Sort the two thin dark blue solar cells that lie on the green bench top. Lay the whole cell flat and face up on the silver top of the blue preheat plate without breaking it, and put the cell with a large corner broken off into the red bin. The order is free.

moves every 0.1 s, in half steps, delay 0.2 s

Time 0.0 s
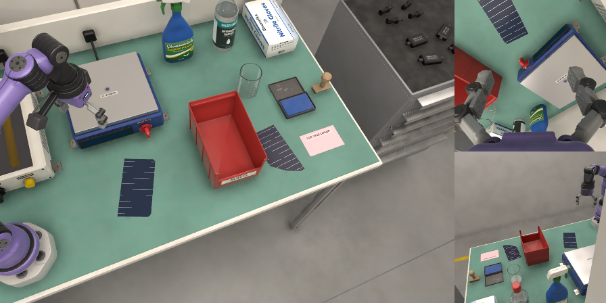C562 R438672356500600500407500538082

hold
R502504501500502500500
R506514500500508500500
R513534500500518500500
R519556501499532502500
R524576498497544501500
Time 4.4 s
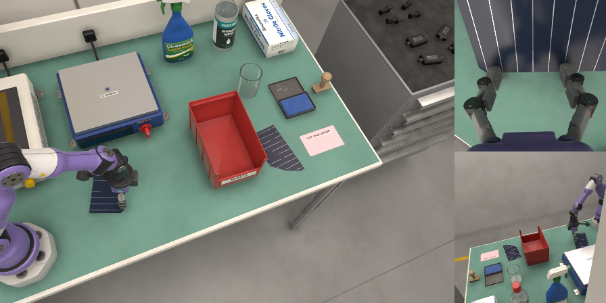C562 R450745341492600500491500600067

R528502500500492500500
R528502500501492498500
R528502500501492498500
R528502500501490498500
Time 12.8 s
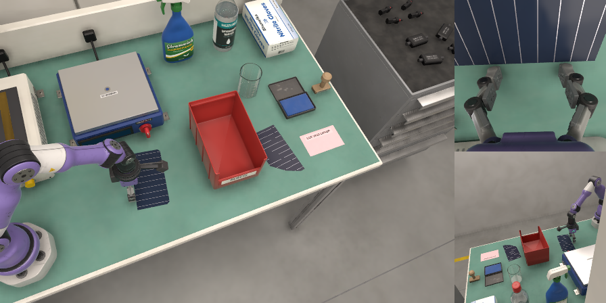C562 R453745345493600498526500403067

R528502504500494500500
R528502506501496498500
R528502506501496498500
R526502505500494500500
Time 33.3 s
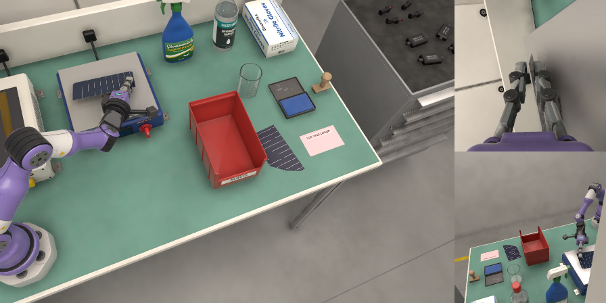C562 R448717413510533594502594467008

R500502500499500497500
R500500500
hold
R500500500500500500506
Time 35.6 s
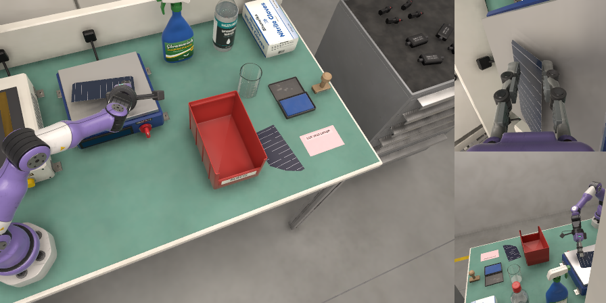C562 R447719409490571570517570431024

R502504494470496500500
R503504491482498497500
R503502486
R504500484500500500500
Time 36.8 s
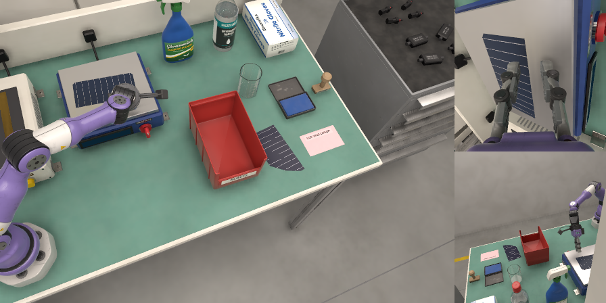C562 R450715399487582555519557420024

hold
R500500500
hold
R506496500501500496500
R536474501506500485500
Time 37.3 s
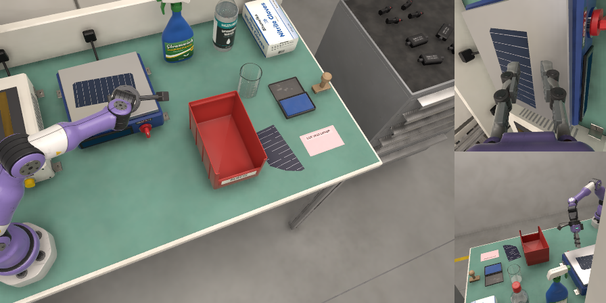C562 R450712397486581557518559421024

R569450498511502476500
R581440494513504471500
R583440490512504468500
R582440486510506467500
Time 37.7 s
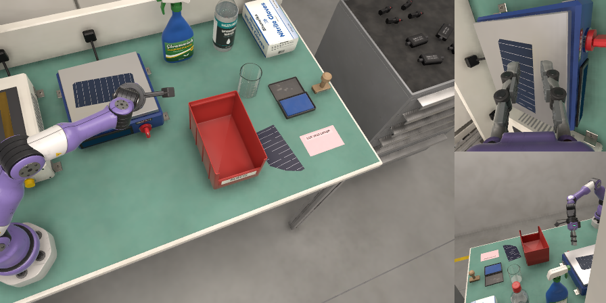C562 R460705397497579562525560424024

R582438481507506469500
R579438478506506468500
R576438473506506468500
R576436468506508468500
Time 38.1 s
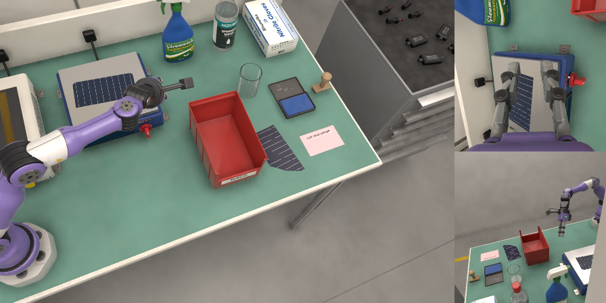C562 R478691393517573566537558427024

R573438463504508467500
R573442459501510468500
R572444454499510470500
R573448448497510469500
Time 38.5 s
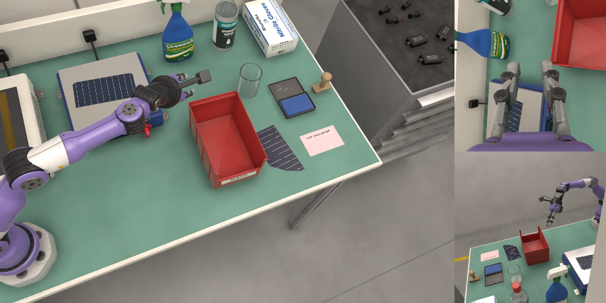C562 R495678385538564567546550426024

R572452444497512469500
R571456441494512470500
R571460435491512471500
R569466430490514475500
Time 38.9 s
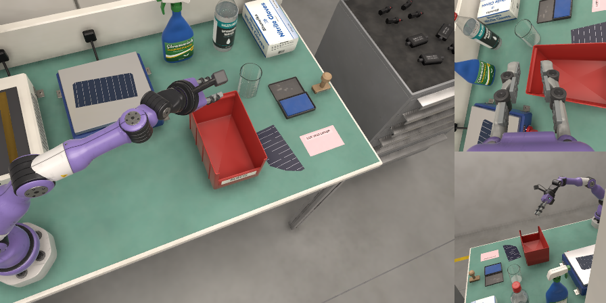C562 R509667375554556563550538422024

R562472431491514478500
R537484458495508485500
R514494486
hold
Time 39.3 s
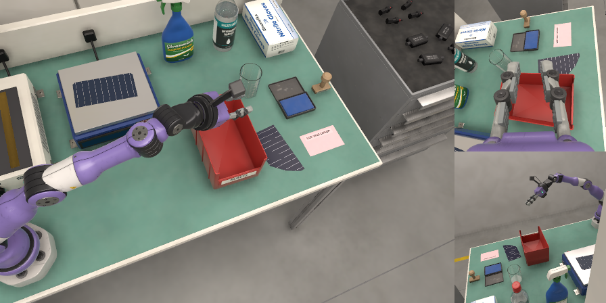C562 R523660360570548553548523416024

hold
hold
hold
R487510506508500512540
R474518507514500525540
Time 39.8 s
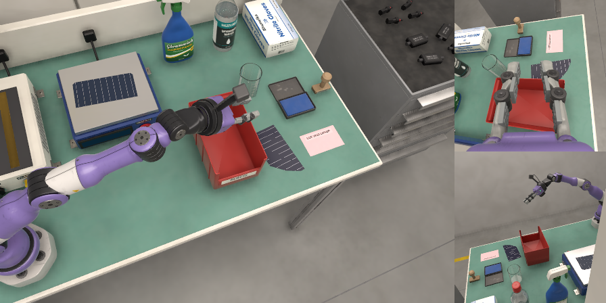C562 R525659359571547552548521415024

R471520504517500530540
R471522502516502532540
R473524498516504532532
R474526495516506532500
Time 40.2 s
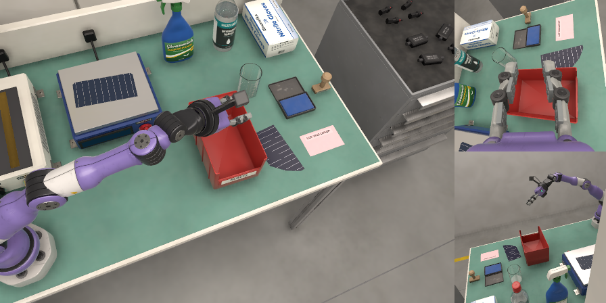C562 R521662360564552556544535417038

R477526494514508531500
R478526492512510532500
R481526489512512532500
R483526487512514530500
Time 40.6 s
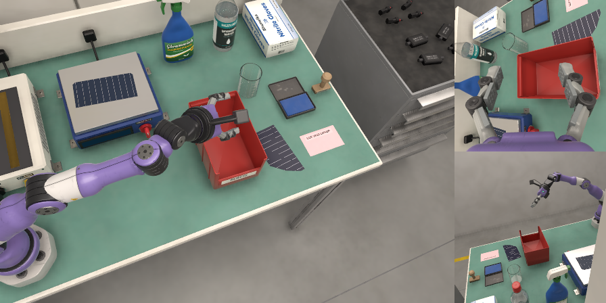C562 R515667359554559560529554421068

R483526487510514529500
R484526486509516529500
R487526484509516529500
R488526485509516529500
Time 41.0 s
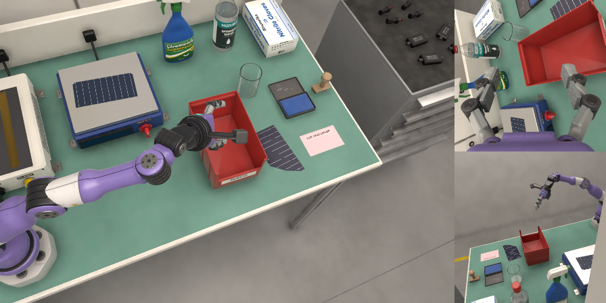C562 R511673356545566560504566425070

R490528486509518529500
R490530486509520529500
R490530486507520528500
R490532488507520528500
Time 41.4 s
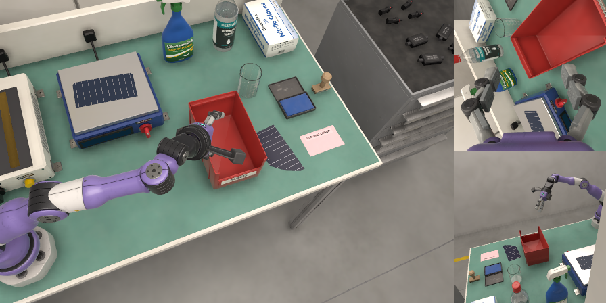C562 R509679353538571560479569431070

R492534488507520528500
R492536486507520528500
R490538488505518527500
R487542489504518529500
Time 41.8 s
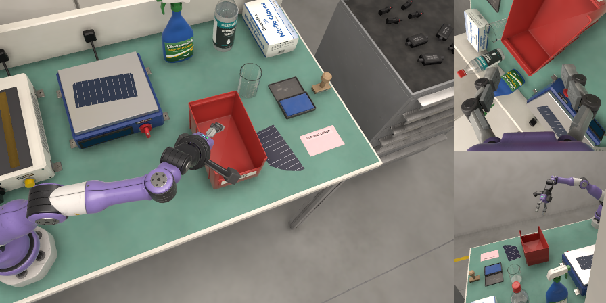C562 R507685350533574558457567439070

R486548491504518529500
R486554493502518529500
R490558492502520529500
R494564493505522527500
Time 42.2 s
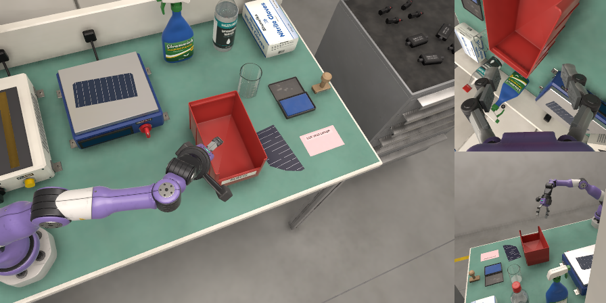C562 R504696348523579557433555450070

R496568492504522525500
R495566492502522522500
R496540494501514515500
R499512497
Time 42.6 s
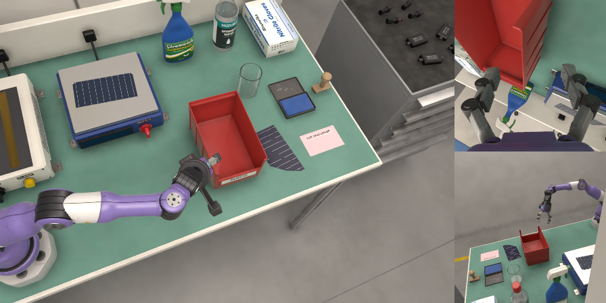C562 R503709346517581556418543462070

hold
hold
R503510510
R504522517
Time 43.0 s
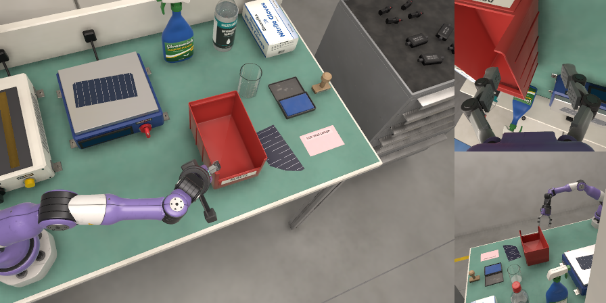C562 R503714345515582556413537468070

R504526518
R504526517
R504526517
R504522517500500500503
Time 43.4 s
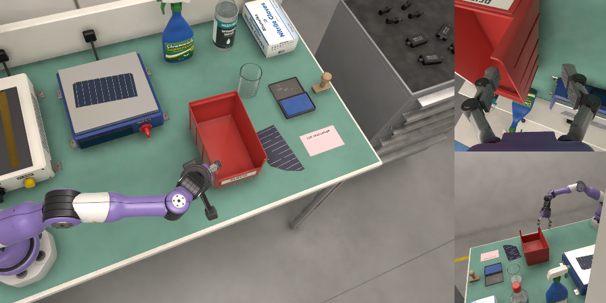C562 R503719349514582556413537468070

R498514512499502502503
R490504505499506504495
R487500501498508506500
R489500502497506507493
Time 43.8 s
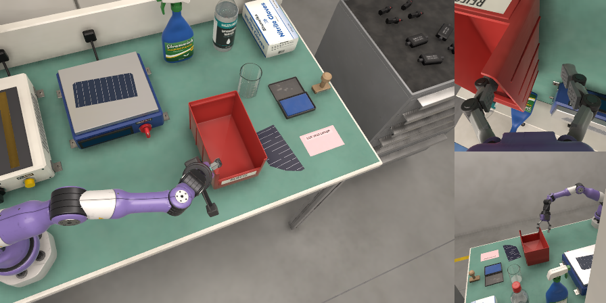C562 R503723352514582555412536469070

R488500504497506507500
R486500503498506506490
R485502505497506507500
R488502504497506507500
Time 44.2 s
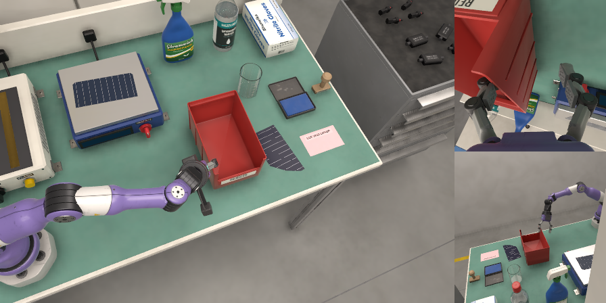C562 R501723352513584553409532472064

R491502501
R496502500
hold
hold
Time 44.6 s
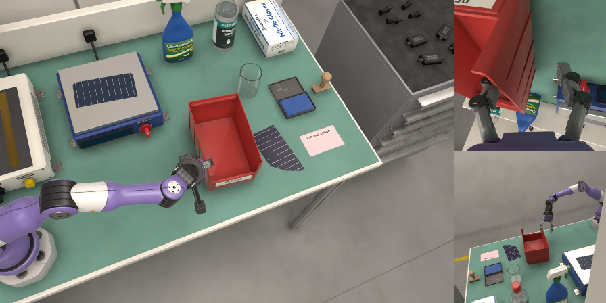C562 R499723353512585551407528476061

hold
R496500505500504506490
R490500509498510512481
R488502510498512512500
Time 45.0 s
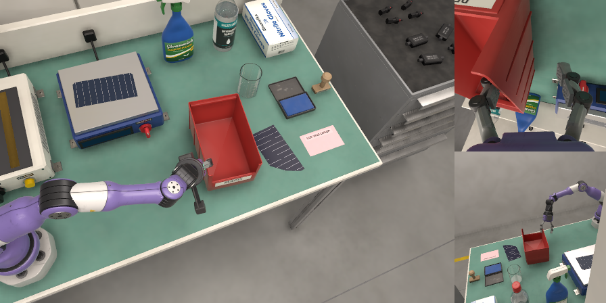C562 R498723353512585551407527476061

R490502509498510512472
R490500509498510512500
R490500509498512512479
R490500509500512513500
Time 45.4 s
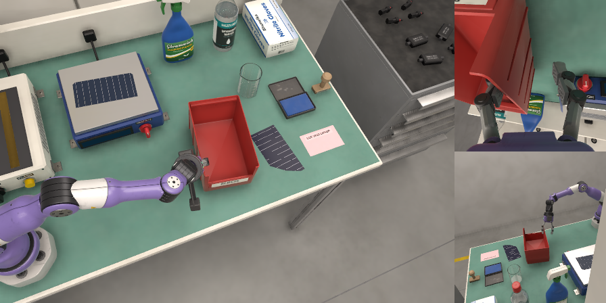C562 R497723355508587549403519482044

R490502509500510513488
R490500509500510513500
R493500508498512512492
R500500504
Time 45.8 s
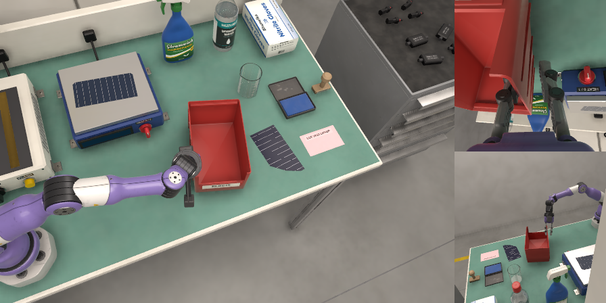C562 R494723357503588548401508492014

R507500503
R506500500502500501500
hold
hold
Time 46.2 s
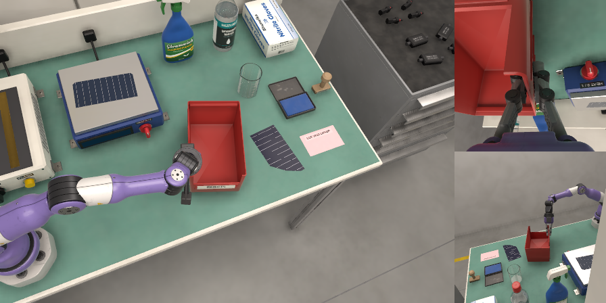C562 R494723358502589546400504496006

R502500501500500500494
hold
hold
hold
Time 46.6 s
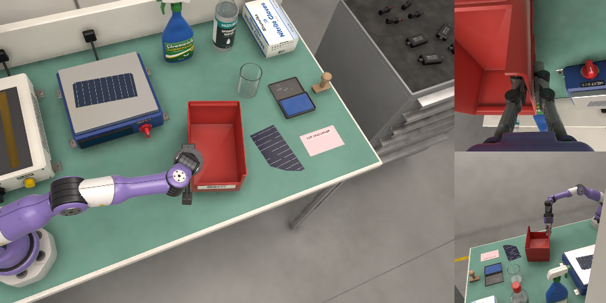C562 R494723358501588547400503496006

hold
hold
R507500494500502489500
R512498485498504476500
R516498480497502469500
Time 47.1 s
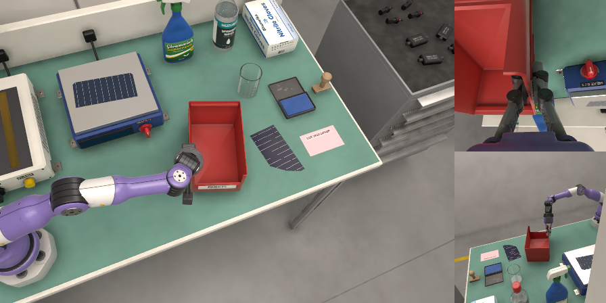C562 R494723358502588547400504495003

R516496480497502469500
R513494481496502471500
R513492481494502470500
R513490481491500471500
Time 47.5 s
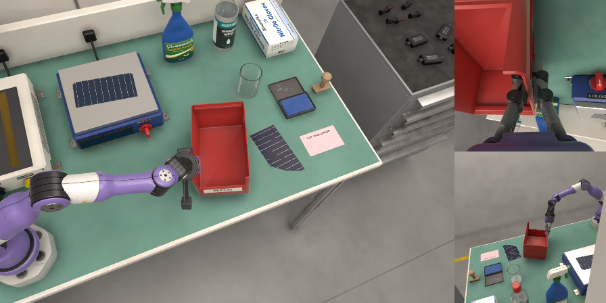C562 R498723354521586546403525497003

R513488481491500471500
R513486483491500471500
R511486483491502473500
R511488481490502475500
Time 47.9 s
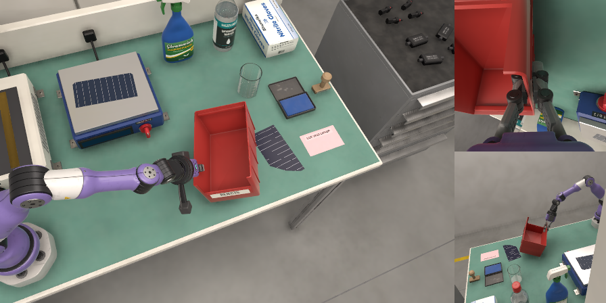C562 R500721349540582540411545495003

R513490483489500472500
R513492483489500472500
R511494483491500473500
R510494485491500473500
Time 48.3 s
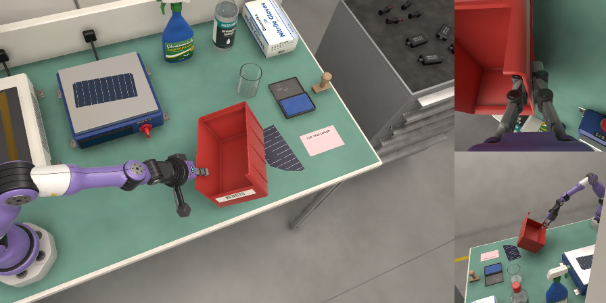C562 R503719346554577534420560492003

R510494485489500472500
R512494485489500472500
R512496485488500474500
R510498485488502474500
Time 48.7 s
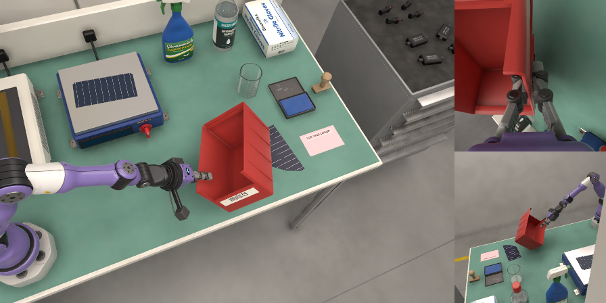C562 R505718342569567527434574486003

R508498484488502474500
R510498485488500474500
R509498486490500475500
R505500491493500485500
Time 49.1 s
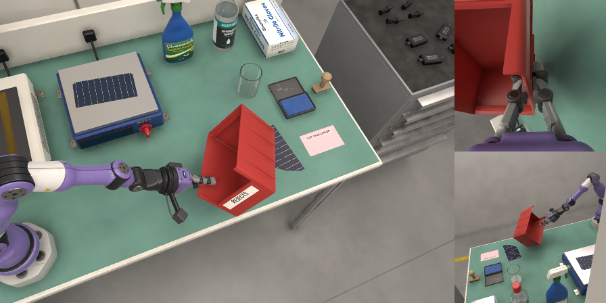C562 R507718339581555520449583479003

hold
hold
hold
R525498514503500497500
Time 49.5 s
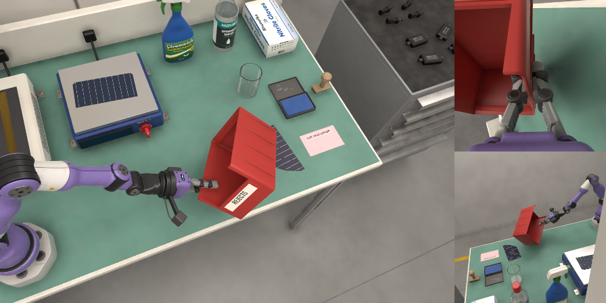C562 R509718337586547517458587473003

R551500530
R560500535502500494500
R558498534
R556498534
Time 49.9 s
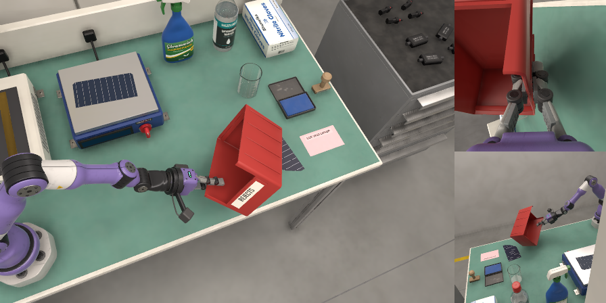C562 R516718341586547517458587473003

R556498534
R558500534504500495500
R556500532
R546500526
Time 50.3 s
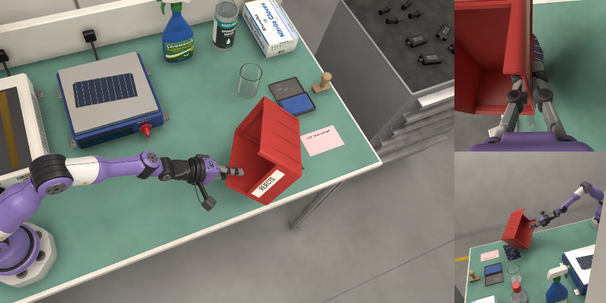C562 R529719348587547517459587474003

R535502521502498494500
R530504517
R528504517
R527508514504500495500
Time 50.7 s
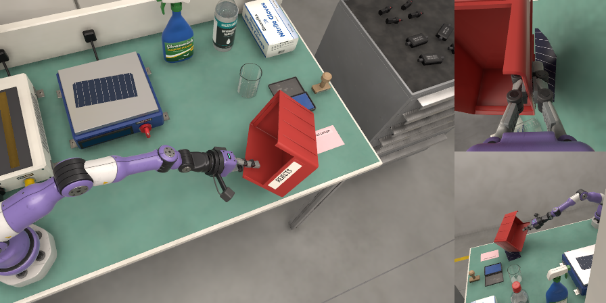C562 R538720354587546518460588474003

R525510514
R514506507
R505500504
hold
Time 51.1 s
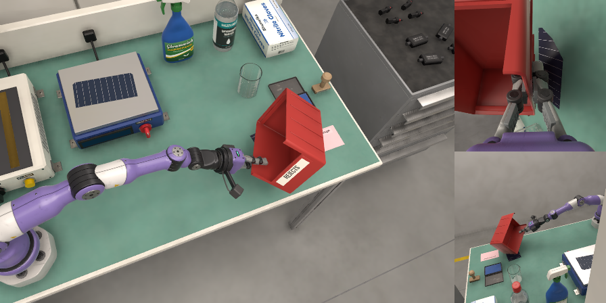C562 R544722357588545518460588475003

hold
R500502500
R500506500
R501510498
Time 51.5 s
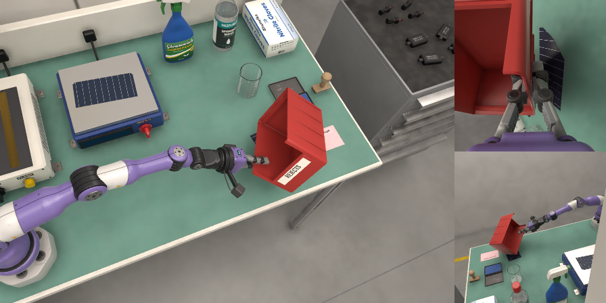C562 R544722357588544518461588475003

R499510497501500496500
R498510499
R498508499
R495504496500500500500
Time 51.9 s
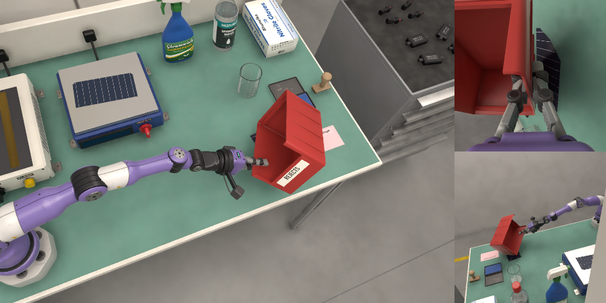C562 R543724356588543519461589475003

R489498494499500504500
R486496493
R486496491497500503500
R486496491
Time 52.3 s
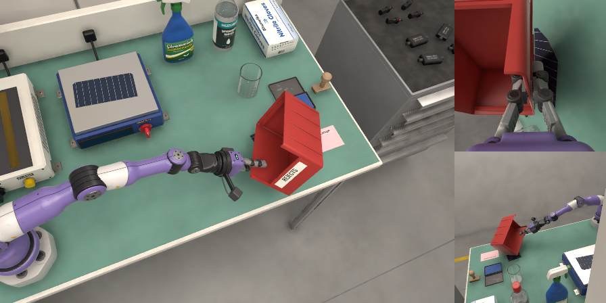C562 R542725356588544519461589475003

R486496491499500504500
R484494492499500504500
R483494489497500503500
R483494489496500505500
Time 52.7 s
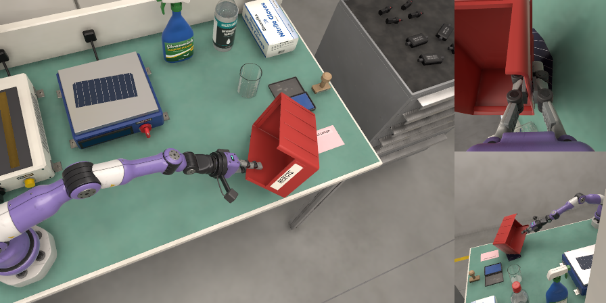C562 R539724354587546518459587474003

R481492489496500505500
R479492488496500505500
R479492488496500505500
R479494488496500505500
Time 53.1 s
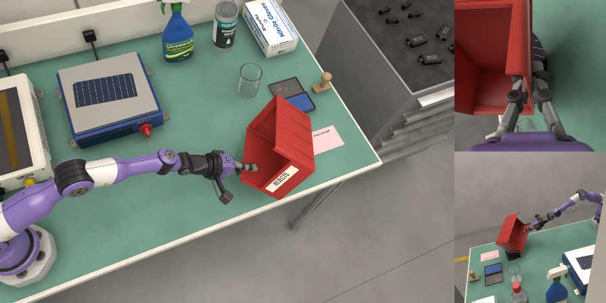C562 R535723351585549517456586472003

R477494487496500505500
R478492485498500506500
R480492486498500506500
R479492488496500505500
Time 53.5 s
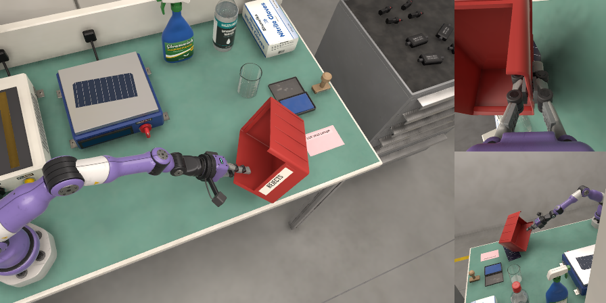C562 R530721349583553516453583470003

R480494490496500505500
R488496493
hold
hold
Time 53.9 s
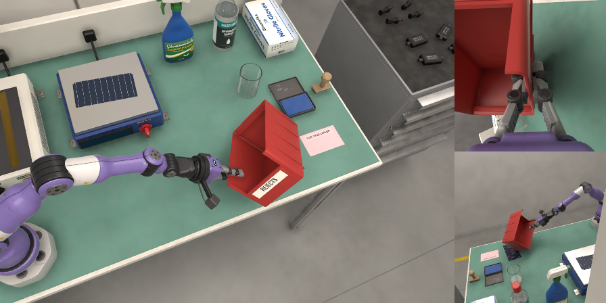C562 R525719346581556515450581469003

R500500500498500499500
hold
R500498500
R498492499500502500500
R495486496502504501500
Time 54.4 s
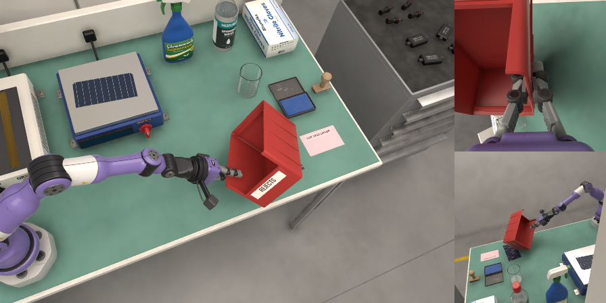C562 R525719345581557515450580469003

R489488494506506500500
R481492493513510500500
R475504493518516503500
R471512491521518501500
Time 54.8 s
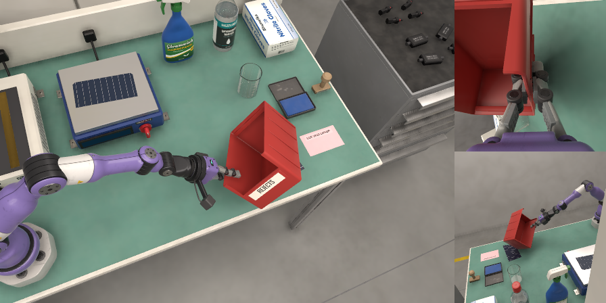C562 R522718344580558513446580475003

R467518492521518501500
R465518496522518499500
R467522498522520498500
R466524500520518497500
